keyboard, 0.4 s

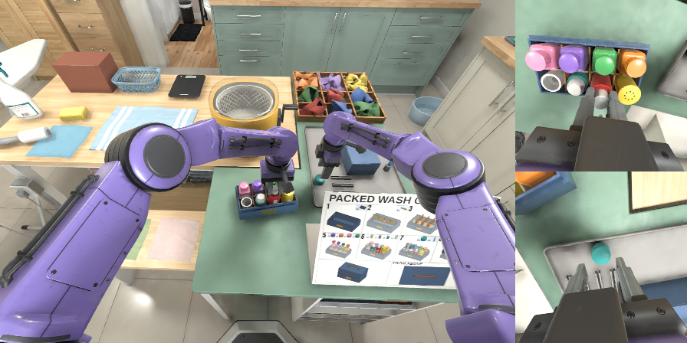R 240 660 524, 0 100 0, 2 0 100, 47. L 56 628 418, 0 100 0, 100 0 7, 23. Base. Head 0 52. Camera 741, 0 79 62, 100 0 0

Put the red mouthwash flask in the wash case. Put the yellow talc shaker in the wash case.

L> d1 f10 x23
